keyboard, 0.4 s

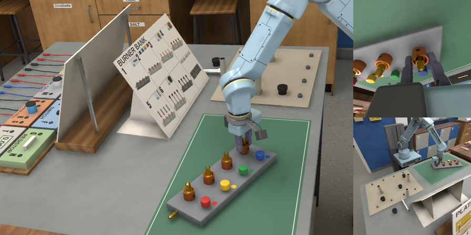R 94 805 1136, 0 100 0, 71 0 71, 30. Base. Camera 860, -6 52 85, 99 11 0

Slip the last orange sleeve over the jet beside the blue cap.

> a1 f8 s1 x10
